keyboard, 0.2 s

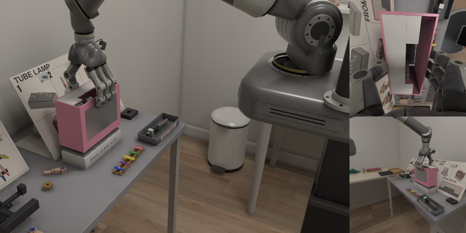R -255 548 1128, 1 100 -1, 89 -1 -45, 90, tips 0 -59 176, 30 54 178, 0 54 178, -30 54 178. Camera 765, 2 48 88, 100 -4 0

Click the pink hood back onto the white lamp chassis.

> a1 f4 w1 x15
